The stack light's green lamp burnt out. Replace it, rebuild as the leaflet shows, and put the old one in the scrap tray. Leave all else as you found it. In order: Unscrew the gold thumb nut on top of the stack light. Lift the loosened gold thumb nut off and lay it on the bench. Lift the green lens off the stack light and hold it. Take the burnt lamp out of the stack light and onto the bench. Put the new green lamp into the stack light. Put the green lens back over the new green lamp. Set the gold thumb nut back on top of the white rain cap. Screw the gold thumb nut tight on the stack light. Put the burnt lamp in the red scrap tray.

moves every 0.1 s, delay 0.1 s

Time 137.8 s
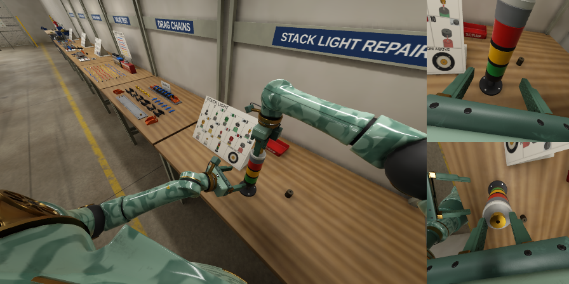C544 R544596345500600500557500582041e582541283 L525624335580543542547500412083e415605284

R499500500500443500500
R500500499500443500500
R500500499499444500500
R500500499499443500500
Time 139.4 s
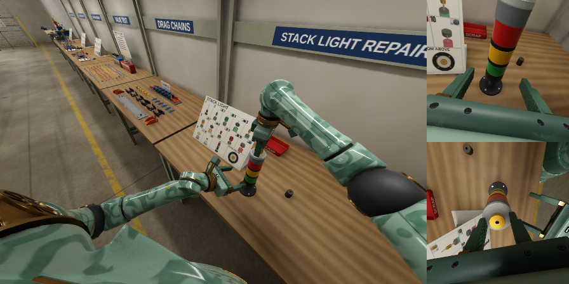C544 R544596345500600500449500414041e576558282 L525624335580543542547500412083e415605284

hold
R500500499500500500460
hold
hold
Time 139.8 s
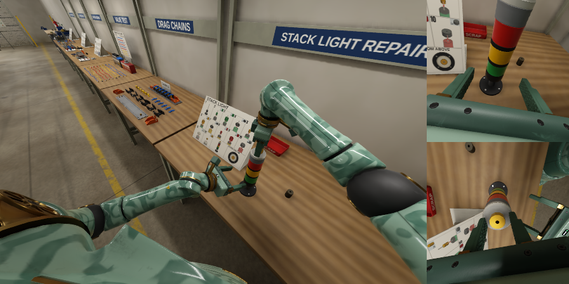C544 R544596345500600500450500413028e576558282 L525624334580543542547500412083e415605284

hold
R499499499500512500500
R499499499500534500500
R499499499500550500500
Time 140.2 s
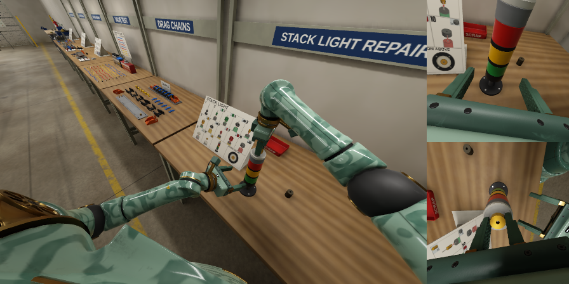C544 R544596345500600500440500420027e576558282 L525624334580543542547500412083e415605284

R499499499500555500500
R499499499501555500500
R499499499501554500500
R499499499501555500500
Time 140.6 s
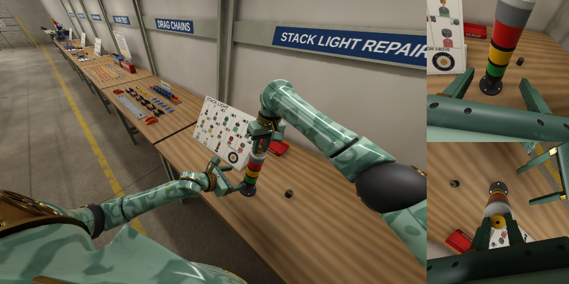C544 R544596345500600500401500487027e578555282 L525624334580543542547500412083e415605284

R499499499501556500500
R499499499500555500500
R499499499500555500500
R499499499500555500500
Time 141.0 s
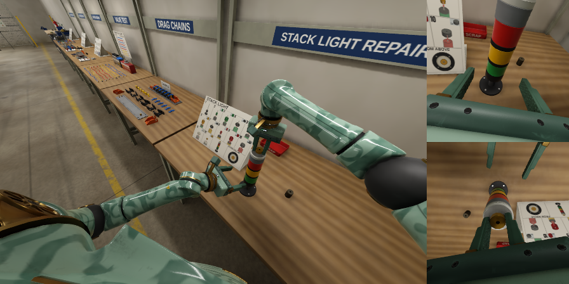C544 R544596345500600500422500562027e580551283 L525624334580543542547500412083e415605284

R499499499501556500500
R499499499501556499500
R499499499501555499500
R499499499501555500500
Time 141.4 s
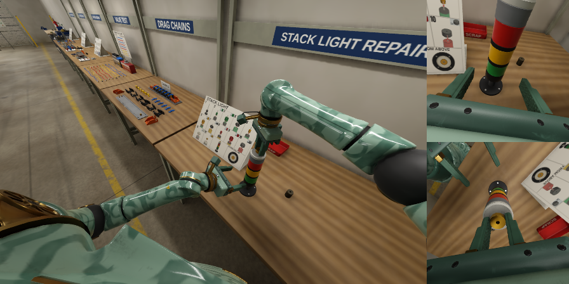C544 R544596345500600500492500600027e581547283 L525624334580543542547500412083e415605284

R500499499501555500500
R500499499501555500500
R500499499501554500500
R500499499501555500500
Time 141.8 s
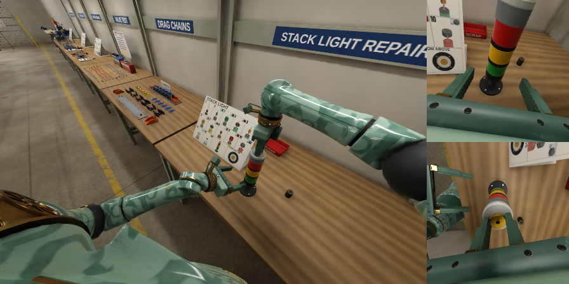C544 R544596345500600500566500575027e582542283 L525624334580543542547500412083e415605284

R500499499501555499500
R500499499501555499500
R500499500501555499500
R500499500501556500500
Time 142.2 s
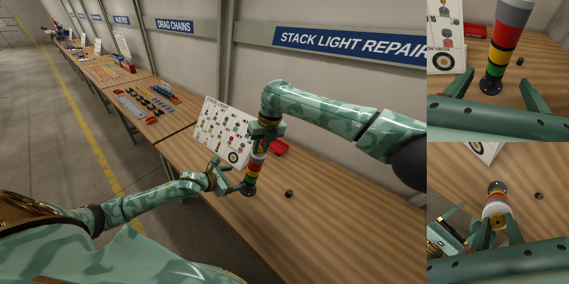C544 R544596345500600500600500505026e582538283 L525624335580543542547500412083e415605284

R500499500501556500500e498483500
R500499500500545499500
R500499500500523499500
hold
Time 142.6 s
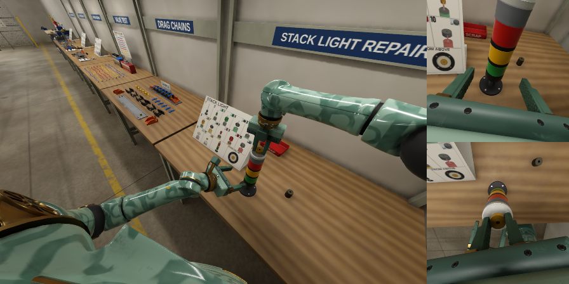C544 R544596345500600500580500441026e581532283 L525624335580543542547500412083e415605284

hold
R500499499500500500515
hold
hold
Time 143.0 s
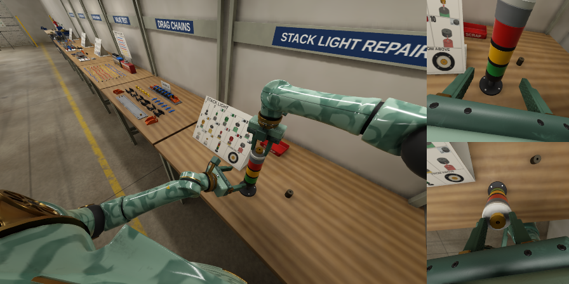C544 R544596345500600500579500439040e581532283 L525624335580543542547500412083e415605284

hold
R500500500500496500500
R500500500500478500500
R500499499500458500500
R500499499500447500500
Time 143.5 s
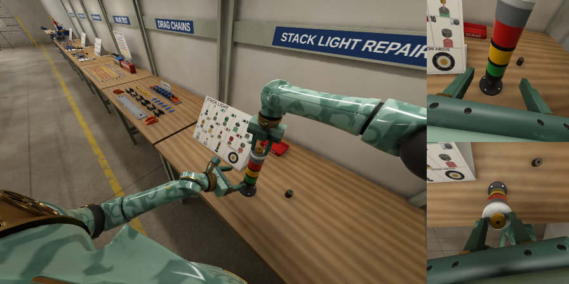C544 R544596345500600500587500450040e581533283 L525624335580543542547500412083e415605284

R500500500499446500500
R500500500499445500500
R500500500500445500500
R500500499500446500500
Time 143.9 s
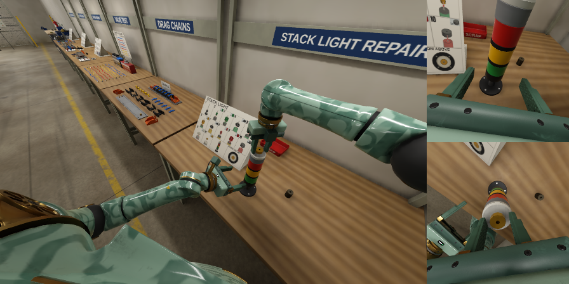C544 R544596345500600500596500526040e582538283 L525624335580543542547500412083e415605284

R500500499500446500500
R500500499500445500500
R500499500500449500500
R500499500500468499500
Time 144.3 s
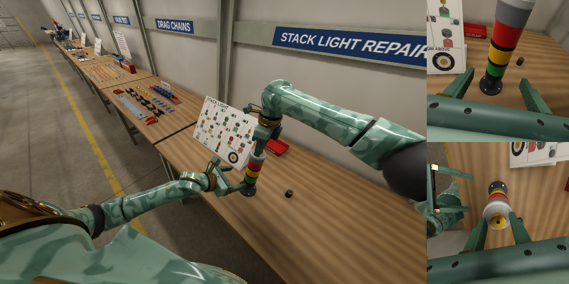C544 R544596345499600500548500588040e582543283 L525624335580543542547500412083e415605284

R499500500500488499500
hold
R500500499500500500460
R500499499
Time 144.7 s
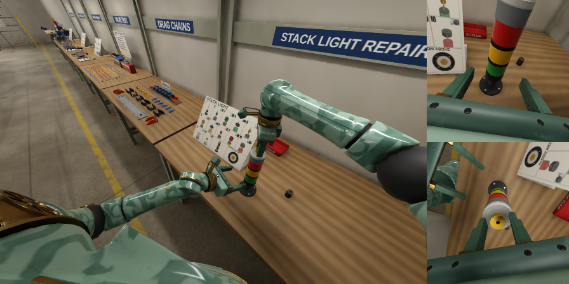C544 R544596345500600500521500598040e581545283 L525624335580543542547500412083e415605284

hold
hold
R500499499500504500500
R500499499500523500500
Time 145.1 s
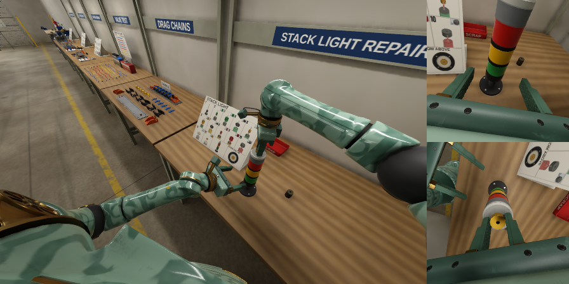C544 R544596345500600500521500598027e581545283 L525624334580543542547500412083e415605284

R500499499500543500500
R500499499500554500500
R500499499501555500500
R500499499501555500500
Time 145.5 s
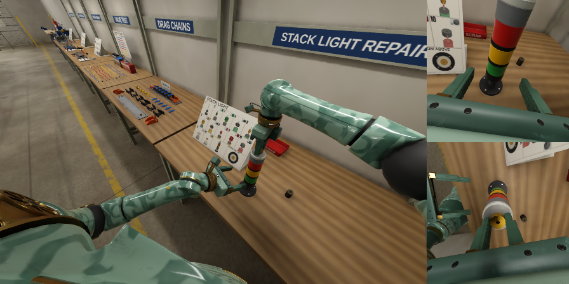C544 R544596345500600500573500568027e581542283 L525625334580543542547500412083e415605284

R500499499501556500500
R500499500501556500500
R500499500501556499500e498483500
R500499500500556499500
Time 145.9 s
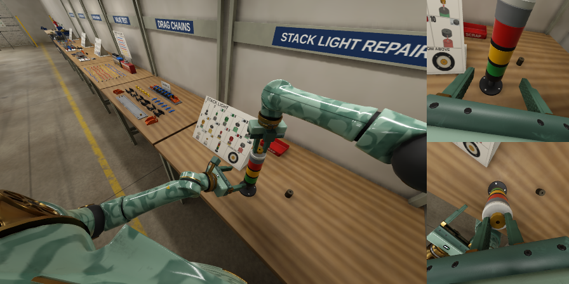C544 R544596345500600500600500495027e582538283 L525624335580543542547500412083e415605284

R500499500500552500500
R500499500501534500500
R500499499501514499500
hold
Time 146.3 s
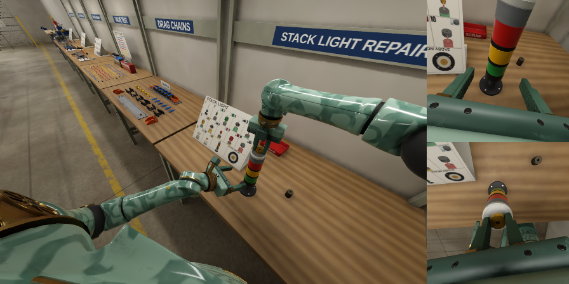C544 R544596345500600500580500440026e581532283 L525624334580543542547500412083e415605284

hold
R500499499500499500515
hold
hold
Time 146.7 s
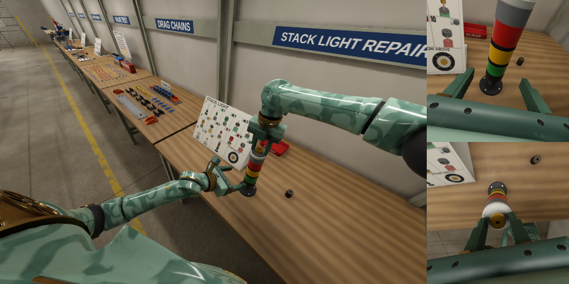C544 R544596345500600500579500439040e581532283 L525624334580543542547500412083e415605284

hold
R500500500500496500500
R500500500499478500500
R500500499499458500500
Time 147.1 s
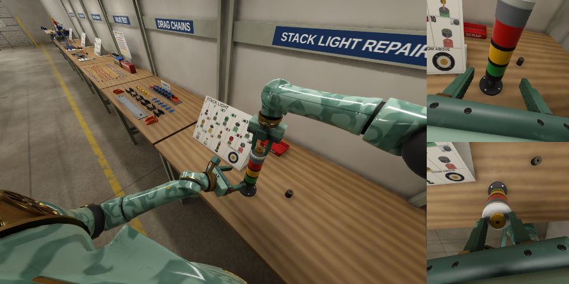C544 R544596345500600500583500444040e581532283 L525624334580543542547500412083e415605284

R500499499500448500500
R500499500500446500500
R500500500500445500500
R499500500499445500500
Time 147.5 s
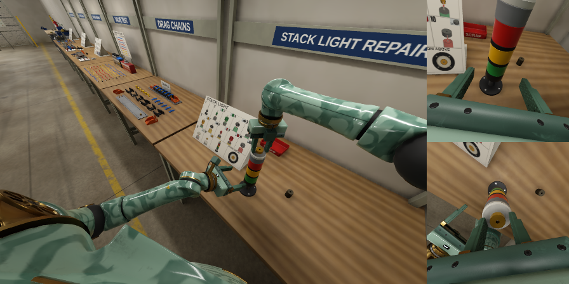C544 R544595345500600500599500516040e582537283 L525624334580543542547500412083e415605284

R500500500499445500500
R500500500500446500500
R500500499500445500500
R500499499500449500500
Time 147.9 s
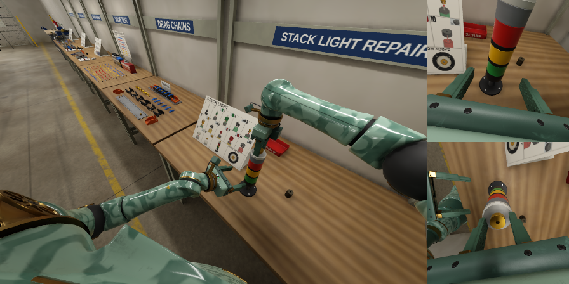C544 R544596345500600500557500582040e582542283 L525624334580543542547500412083e415605284

R499500499500468500500
R499500500
hold
R500499500500500500460
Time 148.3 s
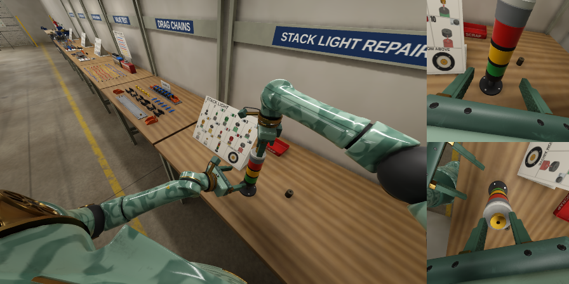C544 R544596345500600500521500598040e581545283 L525624334580543542547500412083e415605284

hold
hold
hold
R500500499500504500500
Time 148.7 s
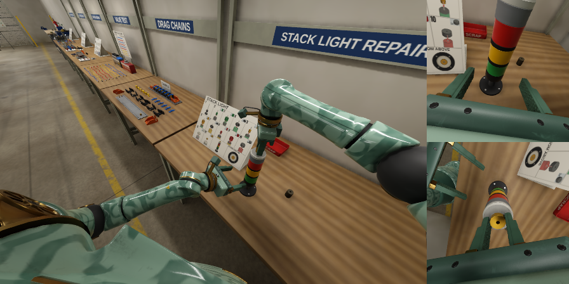C544 R544596345500600500521500598027e581545283 L525624334580543542547500412083e415605284

R500500499500523500500
R500500499500543500500
R500500499500554500500
R500499499501555500500
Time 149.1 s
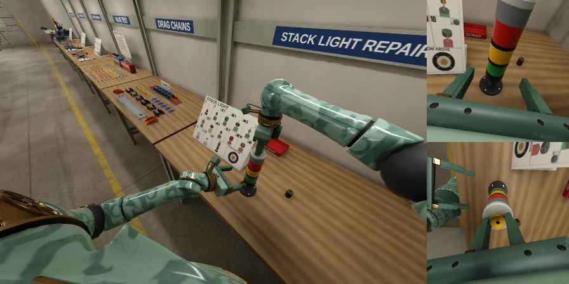C544 R544596345500600500558500581026e582543283 L525624334580543542547500412083e415605284

R500499499500555500500e500485500
R500499499500557500500
R500499499501557500500
R500499500501556500500
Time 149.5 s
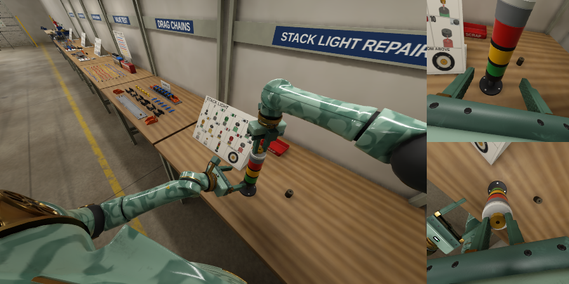C544 R544596345500600500599500515027e582538283 L525624334580543542547500412083e415605284

R500499500501556500500
R500499500500553499500
R500499500500534499500
R500499500500513499500
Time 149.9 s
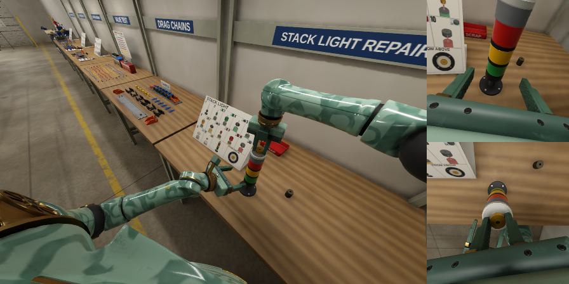C544 R544596345500600500582500443027e581533283 L525624334580543542547500412083e415605284

hold
R500499499
hold
R500499499500501500500
R500499499500509500500
R500499499501517500500
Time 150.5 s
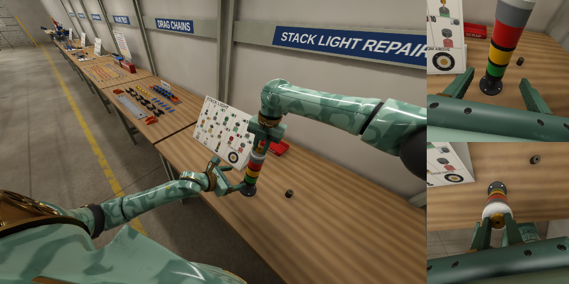C544 R544596345500600500579500439025e581533283 L525624334580543542547500412083e415605284

R500499500501514500500
R501499500500508500500
hold
hold
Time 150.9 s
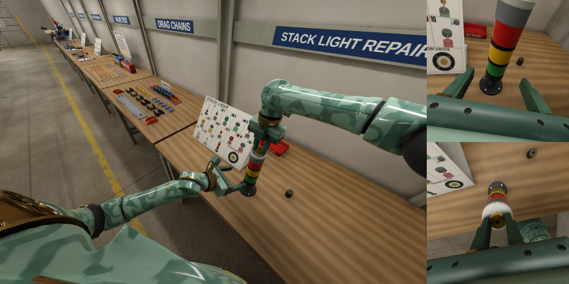C544 R544596345500600500569500428026e581532283 L525624334580543542547500412083e415605284

R501499500500502499540
hold
hold
R499499499500501500500
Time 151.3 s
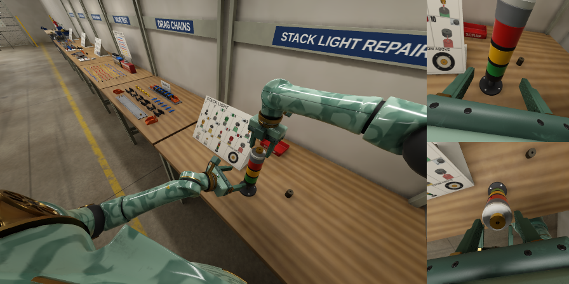C544 R544596345500600500568500427066e581532283 L525624334580543542547500412083e415605284

hold
R500495500
R501490500
R502484499
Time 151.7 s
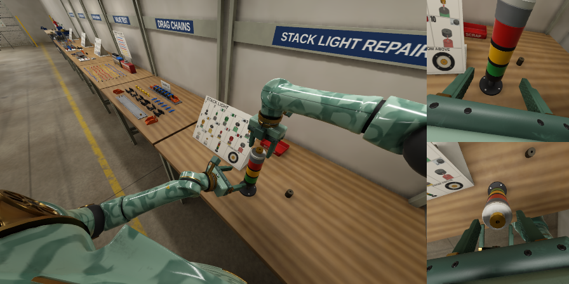C544 R544595345500600500568500426066e581531283 L525624334580543542547500412083e415605284

R504483497
R511489493502498498500
R521498489503497496500
R531508485504496495500e530493486
